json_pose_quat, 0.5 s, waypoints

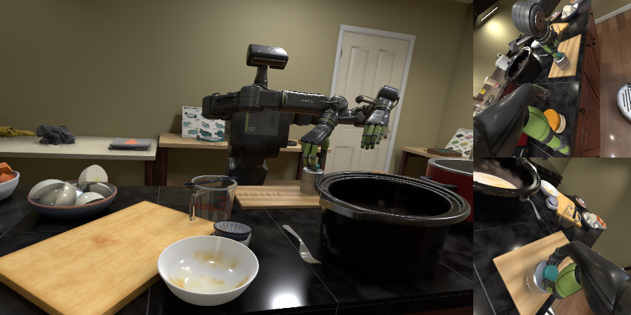R 494 78 110, 1 1 -100, 47 -88 0, 27, tips 17 25 124, 24 65 125, 7 69 124, -10 43 56, -22 42 51. L 378 359 171, 0 0 -100, -64 77 0, 96, tips 15 12 123, 21 -106 124, 4 -106 125, -13 -107 122, -28 -104 102. Base. Camera 1348 -400 325, -95 23 -22, 21 97 8
{"right": {"position": [0.494, 0.078, 0.110], "rotation": [0.003, -0.970, -0.244, -0.003], "gripper": 0.027, "thumb": [0.017, 0.025, 0.124], "index": [0.024, 0.065, 0.125], "middle": [0.007, 0.069, 0.124], "ring": [-0.010, 0.043, 0.056], "little": [-0.022, 0.042, 0.051]}, "left": {"position": [0.378, 0.359, 0.171], "rotation": [0.001, 0.341, -0.940, 0.000], "gripper": 0.096, "thumb": [0.015, 0.012, 0.123], "index": [0.021, -0.106, 0.124], "middle": [0.004, -0.106, 0.125], "ring": [-0.013, -0.107, 0.122], "little": [-0.028, -0.104, 0.102]}, "base": [0.000, 0.000, 0.000]}

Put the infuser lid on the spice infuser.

{"right": {"position": [0.492, 0.075, 0.103], "rotation": [0.001, -0.991, -0.135, -0.001], "gripper": 0.012, "thumb": [0.020, 0.058, 0.111], "index": [0.021, 0.050, 0.119], "middle": [0.006, 0.053, 0.118], "ring": [-0.011, 0.043, 0.055], "little": [-0.021, 0.041, 0.051]}, "left": {"position": [0.378, 0.358, 0.171]}}
